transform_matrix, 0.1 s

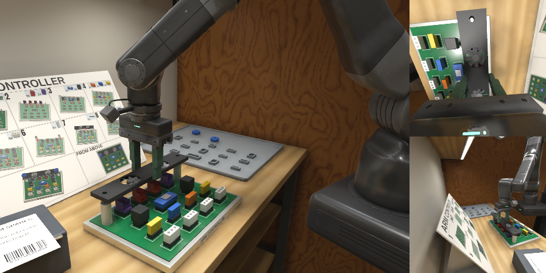R 435 352 91, 0 0 -100, 94 33 0, 50. Base. Camera -105 638 375, 73 -61 -32, -63 -78 4
matrix: -0.330 0.944 0.003 0.435 0.944 0.330 0.000 0.352 -0.001 0.003 -1.000 0.091; gripper: 0.050
base: 0.000 0.000 0.000

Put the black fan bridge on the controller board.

matrix: -0.330 0.944 0.004 0.434 0.944 0.330 0.000 0.352 -0.001 0.003 -1.000 0.087; gripper: 0.040
